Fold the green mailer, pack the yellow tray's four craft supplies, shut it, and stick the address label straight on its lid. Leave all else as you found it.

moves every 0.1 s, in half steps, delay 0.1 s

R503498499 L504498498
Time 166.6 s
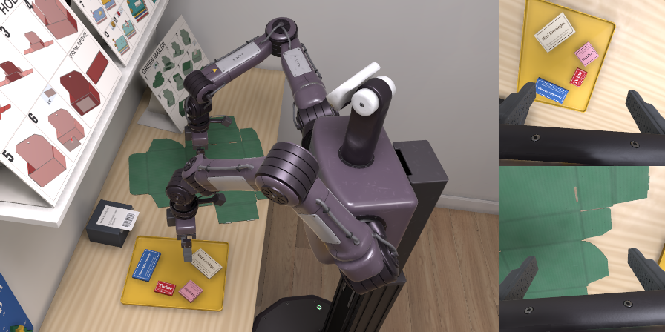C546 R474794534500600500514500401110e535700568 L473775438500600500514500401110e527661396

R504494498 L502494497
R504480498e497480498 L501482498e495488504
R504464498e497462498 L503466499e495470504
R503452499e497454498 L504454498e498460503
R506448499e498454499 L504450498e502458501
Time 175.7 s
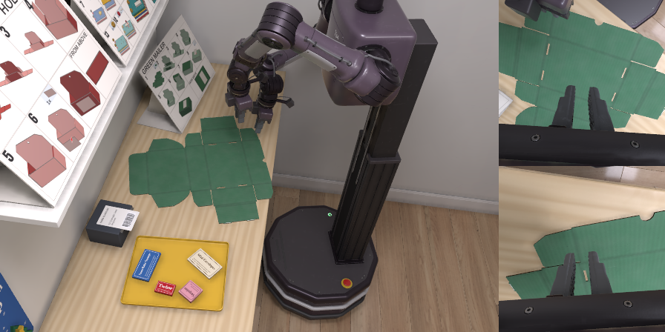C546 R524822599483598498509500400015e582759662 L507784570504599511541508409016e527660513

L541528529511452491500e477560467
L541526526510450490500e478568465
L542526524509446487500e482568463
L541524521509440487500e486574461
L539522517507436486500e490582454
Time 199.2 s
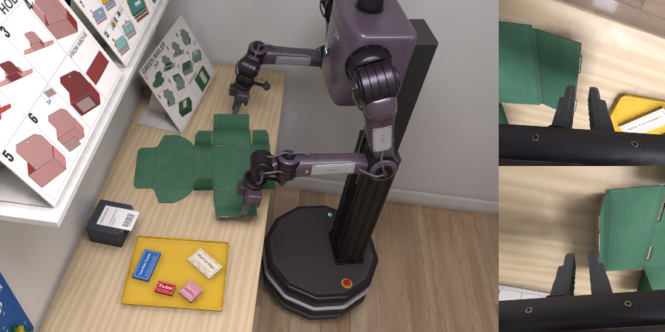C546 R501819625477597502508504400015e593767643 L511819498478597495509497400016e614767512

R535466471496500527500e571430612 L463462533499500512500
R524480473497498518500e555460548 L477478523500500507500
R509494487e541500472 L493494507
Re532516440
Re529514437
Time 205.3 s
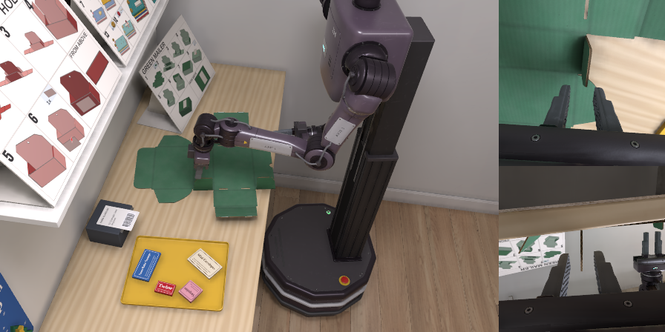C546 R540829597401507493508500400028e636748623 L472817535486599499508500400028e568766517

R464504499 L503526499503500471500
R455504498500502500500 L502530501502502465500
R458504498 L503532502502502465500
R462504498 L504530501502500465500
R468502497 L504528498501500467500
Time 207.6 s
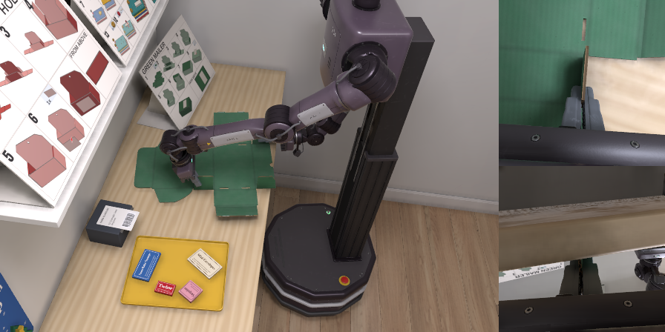C546 R525830596400507493507500400002e628754622 L473830535537593503507500400002e536745523

R497496501501502488500 L504496498500502510500
R494494501502502477500 L507490497498500520500
R494494501503500471500 L511486498496500527500
R493494500503502468500 L513484499498500530500
R490496500502502465500 L512486501499502533500
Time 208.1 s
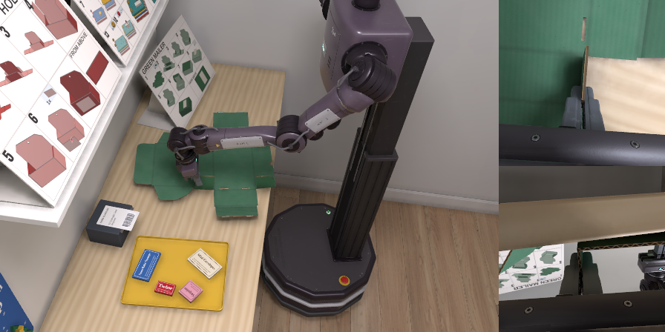C546 R524829596403521493508500400002e633750623 L474829535525597502507500400002e548756523

R490496500503502463500 L513486499496502534500
R490496500505502462500 L513486502496500534500
R489498502503502461500 L516488501498500535500
R488500499502502462500 L516488501498502535500
R488500499503502463500e487512486 L516490501499502533500
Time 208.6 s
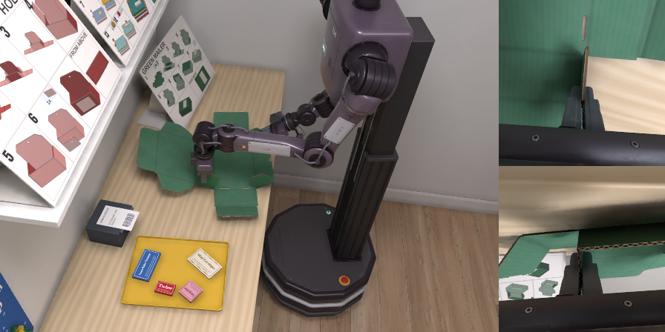C546 R520828596417556494507499400002e636746620 L478825535490600499508500400002e574768516

R488502499505502462500e480522498 L516490501499502533500
R487504501505502462500e470528494 L519492501497502532500
R488504499503502463500e461534497 L520494502497502532500
R490506500503502463500e452538499 L520496502499502533500
R490508500503502463500e441544508 L520494502499502533500
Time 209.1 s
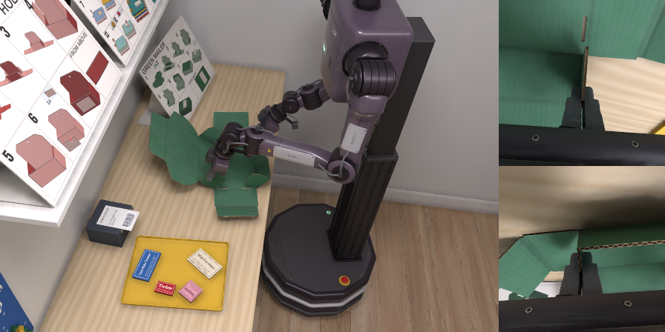C546 R517828595439579495507500400002e631752620 L482823535462593497507500400002e587769506

R490510500503502463500e431548508 L520496502497502532500
R490510500503500463500 L519498504497502532500
R490512500503500463500 L519500504499502533500
R491512499505500465500 L520500502499500533500
R491512499505500465500 L520500502499500533500
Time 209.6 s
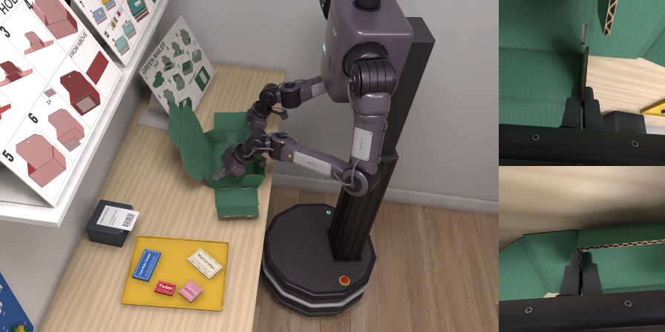C546 R514829595471596497507499400002e612764621 L486823536435576496507500400002e596766492

R490514500502500465500 L519502504497502532500
R490514500502500465500 L518504503497502532500
R492514502503500471500 L518506503499502533500
R495510504503500485500 L519506501499502533500
R498506503501500498500 L517506500498502530500e505502506
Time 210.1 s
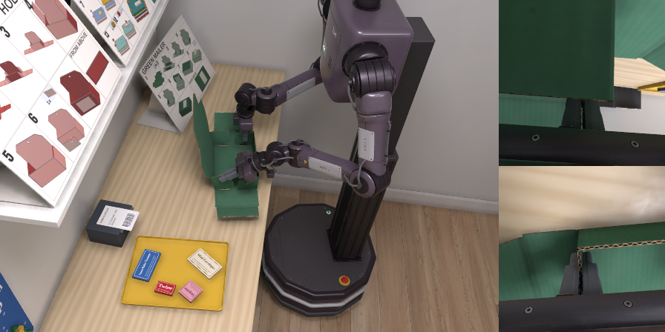C546 R512832594504600500507500400002e585770629 L491823536415552494507500400002e603765490

L514506500498500528500e499504512
L510506500499500519500
R502506501 L509508501498500513500
hold
L507512500
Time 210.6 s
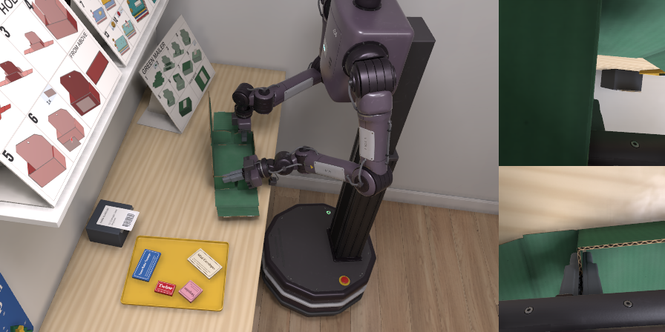C546 R511832595505600500507500400002e584770629 L493823536407536494506500400002e603765491

hold
R502500501500500500500
hold
hold
hold
R500500500500500500520
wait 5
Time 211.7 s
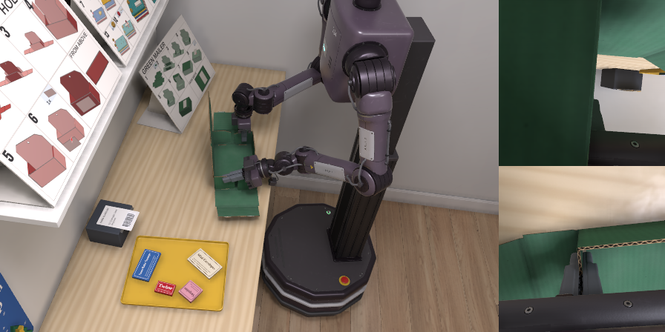C546 R511832595505600500506500400002e584770629 L493823536407536494506500400002e604765491

hold
R503498499
R502492501499500504500
R501470503500500517500
R499448504498500530500
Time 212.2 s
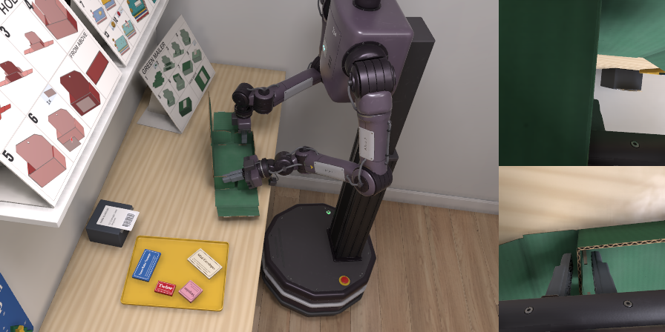C546 R511830595502600500506500400022e586770631 L493823536407536494506500400002e604765491

R497440505497500537500
R493444507498500538478
R488460514498500538500
R487474522498500538500
R488482528497500539500
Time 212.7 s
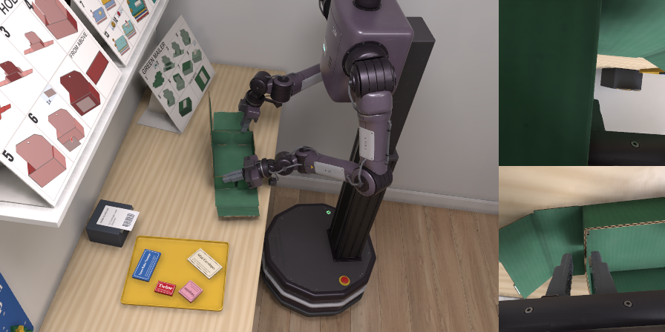C546 R509818597472596498507500400022e600767634 L493823536407535494506500400002e604765491

R483486535497500539500
R482488543495500538500
R480488550490496532500e557464498
R484494547484492516500e523484526
R488500545482490497500e489508536
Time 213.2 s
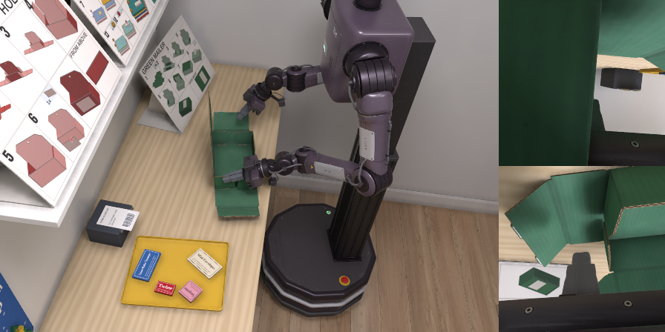C546 R505813607442581493508498400000e625757624 L493823536407535494507500400002e603765492

R490506546482488490500e466522535
R490508546483488486500e446530533
R492508546483488483500e429534539
R491510548481488482500e417532557
R488518552480488476500e401526580
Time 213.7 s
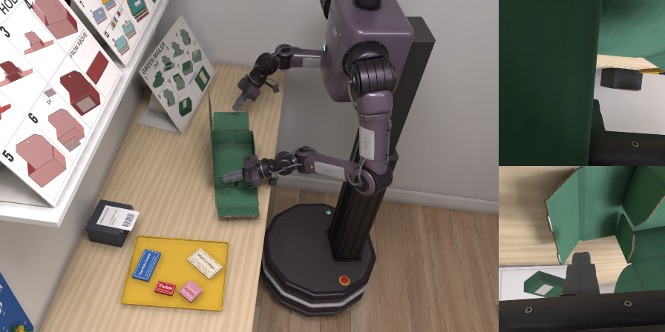C546 R501814619450583475517481403000e615762634 L493823536407535494506500400002e603765492

R486528556482488470500e389512596
R486540551485490465500e390494602
R487550540488494465500e399480593
R493568510493496471500e423478568
R499578480498498479500e448484540
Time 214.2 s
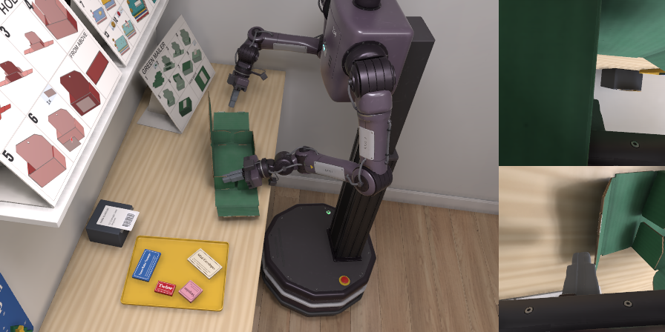C546 R497825633478588457517460410000e584762660 L493823536407536494506500400002e604765491

R504558449e475498505
R505528430
R506510439
R506500460
R502488477
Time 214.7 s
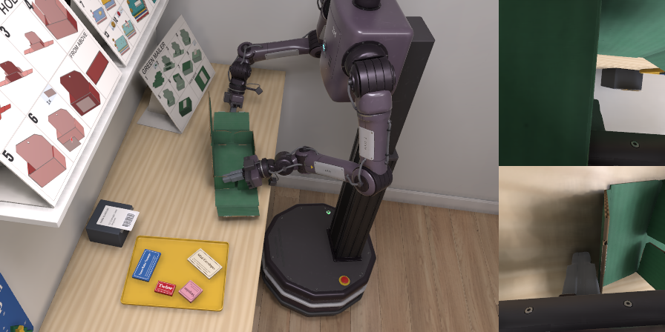C546 R498836620484589456515459410000e582763659 L493823536407535494506500400002e604765491

R501478484
R503468485
R503460482
R502456472
R503456461e492498504
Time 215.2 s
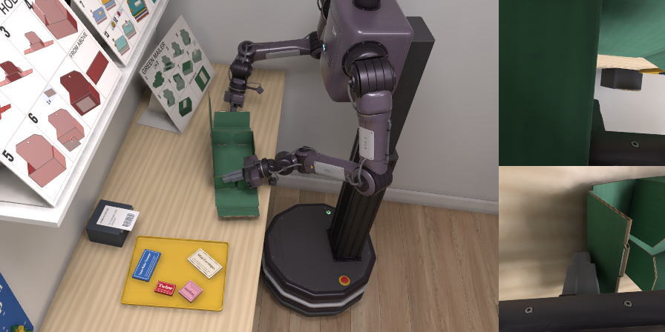C546 R498830616484589457515459410000e582763658 L493823536407535494507500400002e604765491

R504460452e485492519
R507464444500500500500e482488522
R507472437505502503500e489498505
R506482436510502510524
R501492452518504513500
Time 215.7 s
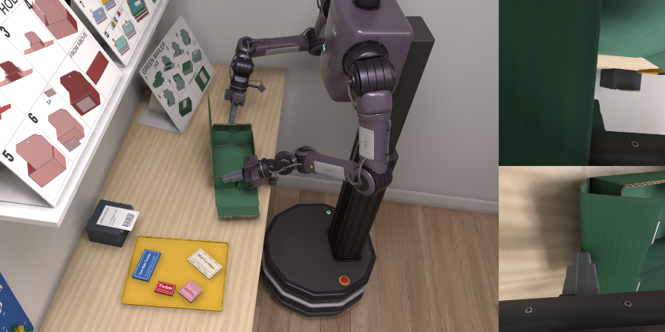C546 R499819602482590460515462409000e580762660 L493824536407536493507500400002e604765492

R497498476524508514540
R494504498527510514540
R495506511526508515540
R494506515514504515540
R493508514500500514538
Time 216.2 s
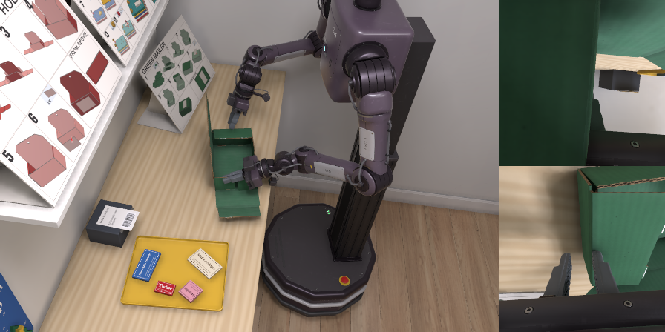C546 R498818599469593479513483402032e582762661 L494824535407536493508500400002e604765492

R493510500485494511500
R492510480477490508500
R494508459479492510488
R496504453486494510484
R500502458493496510500
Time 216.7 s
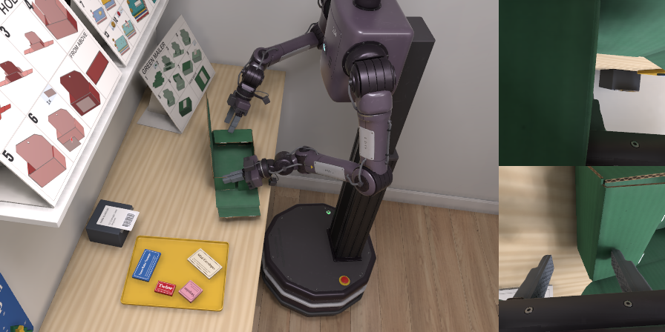C546 R496819595461585465520471406070e586759667 L494824535407536493507500400002e604765492

R500504468502502511500
R500516478515510510500
R501528491526516511493
R504534498532518510500e465502495
R504538505531518507478e449502493
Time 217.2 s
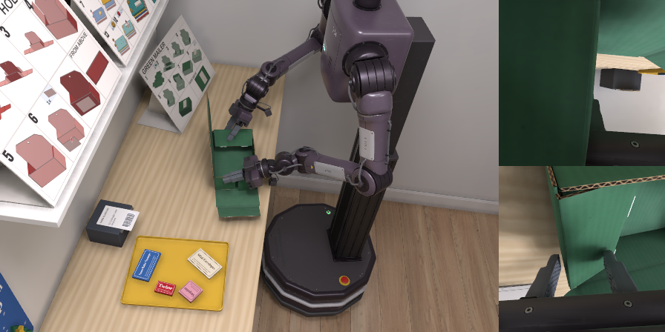C546 R496823588451584478516484403052e583760664 L494824536407536494507500400002e604765492

R504536515524514504500
R506530516515508503490
R505524518507504500490
R500520524503502499483
R499518519
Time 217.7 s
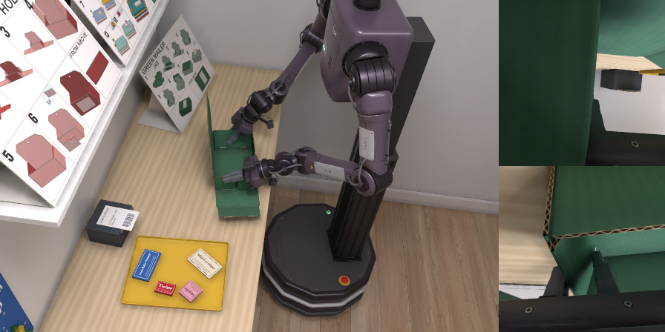C546 R496830592447585496507500400017e578760664 L494824536407536494506500400002e604765491

R499516512
R499512509
R500508507
hold
R500504507503502499496
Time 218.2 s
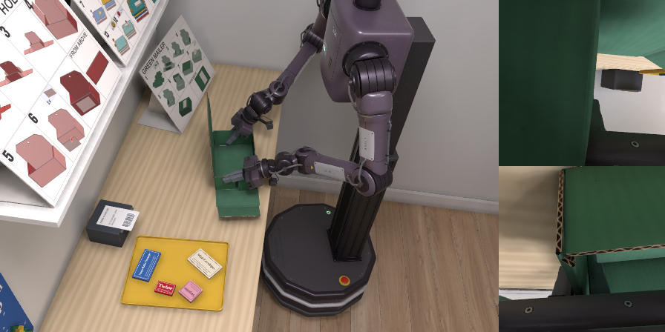C546 R496833593447585495507499400013e578760664 L494824536407536494506500400002e604765491

hold
hold
R498502506501500498506
R499506504
R498512506
